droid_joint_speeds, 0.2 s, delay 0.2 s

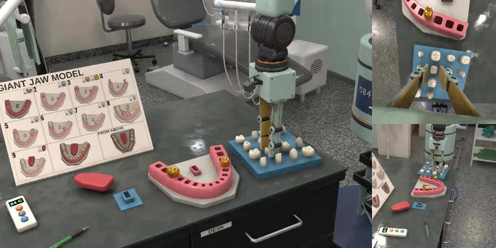R joints -8 44 132 0 4 14, 589 75 53, 0 0 -100, -11 -99 0, 37. Torso joints 155. Base. Camera 1235 996 689, -35 -83 -45, -91 42 -6

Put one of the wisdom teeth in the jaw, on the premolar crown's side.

[0.00, 0.00, 0.00, -0.01, 0.00, 0.01, 1.00, 0.000, 0.000, 0.000, 0.00]
